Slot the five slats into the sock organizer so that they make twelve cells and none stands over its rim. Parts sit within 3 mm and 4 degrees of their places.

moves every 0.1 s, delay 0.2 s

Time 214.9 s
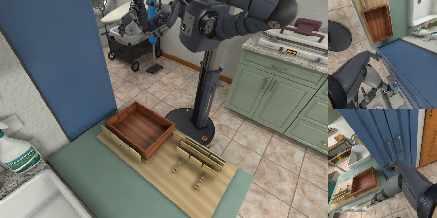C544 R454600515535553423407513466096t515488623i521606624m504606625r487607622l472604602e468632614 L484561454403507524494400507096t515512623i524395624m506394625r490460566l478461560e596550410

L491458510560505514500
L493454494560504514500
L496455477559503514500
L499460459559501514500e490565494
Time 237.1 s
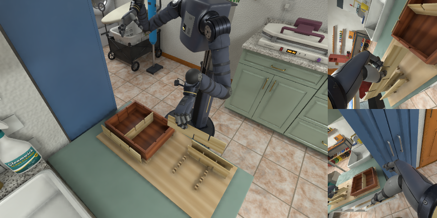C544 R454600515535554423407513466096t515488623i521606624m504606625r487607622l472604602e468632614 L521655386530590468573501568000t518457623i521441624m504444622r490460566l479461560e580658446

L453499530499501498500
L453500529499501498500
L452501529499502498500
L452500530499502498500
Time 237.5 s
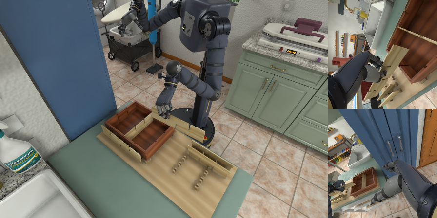C544 R454600515535554423407513466096t515488623i521606624m504606625r487607622l472604602e468632614 L501654400532588465574500567000t518457623i521441624m504444622r490460566l479461560e563659445

L453500531498502498500
L454502530
L457504527499502499500
L467505520
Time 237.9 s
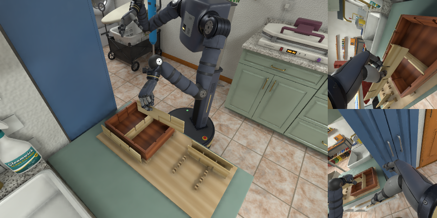C544 R454600515535554423407513466096t515488623i521606624m504606625r487607622l472604602e468632614 L480654413534586462576499565000t518457623i521441624m504444622r490460566l479461560e545658449

L477506514499501499500
L486507510
L491505506
hold
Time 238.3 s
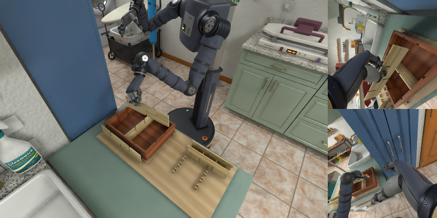C544 R453600515535554423407513466096t515488623i521606624m504606625r487607622l472604602e468632614 L468656420535585460577498564000t518457623i521441624m504444622r490460566l479461560e537656453

hold
L500500500
hold
L500501500
L500505499504500501500
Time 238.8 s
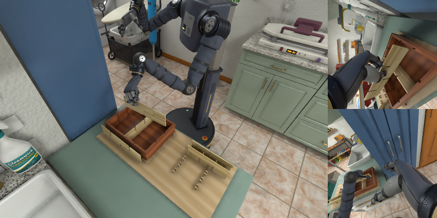C544 R454600515536553423407513466096t515488623i521606624m504606625r487607622l472604602e468632614 L465658422535585460577499564000t518457623i521441624m504444622r490460566l479461560e536656454

L500509498508501501500
L500509498507501501500
L500507499504500501500
L500505500
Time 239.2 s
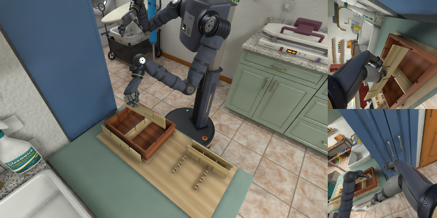C544 R454600515536553423407513466096t515488623i521606624m504606625r487607622l472604602e468632614 L465661422533588467578494563000t518457623i521441624m504444622r490460566l479461560e536657455

L500503500
L500502500
hold
L501500500
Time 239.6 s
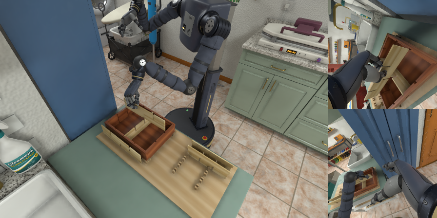C544 R454600515536553423407513466096t515488623i521606624m504606625r487607622l472604602e468632614 L465663422533589468577494563000t518457623i521441624m504444622r490460566l479461560e537657455

hold
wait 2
L500501500500500499500
L499503500
L499504500500500499500
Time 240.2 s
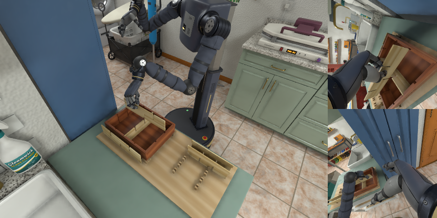C544 R454600515536553423407513466096t515488623i521606624m504606625r487607622l472604602e468632614 L465663422533589468577494563000t518457623i521441624m504444622r490460566l479461560e537657456

L500505500
L500505501
L499505501
L498505501
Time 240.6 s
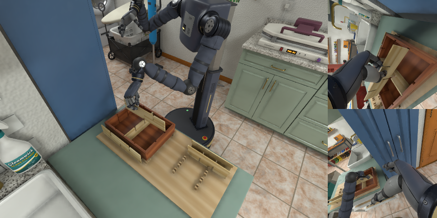C544 R454600515536553423407513466096t515488623i521606624m504606625r487607622l472604602e468632614 L465665422534588468577493563000t518457623i521441624m504444622r490460566l479461560e538657456

L499505501
L500504501
L501504500501500501500
L502505499502500502500e506501497
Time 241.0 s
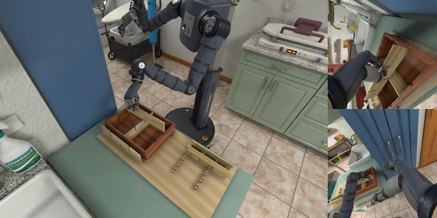C544 R454600515536553423407513466096t515488623i521606624m504606625r487607622l472604602e468632614 L464667422534588468577493563000t518457623i521441624m504444622r490460566l479461560e538658456

L502504498502500503500e508501493
L502503498502500503500e507501494
Le504500497
hold
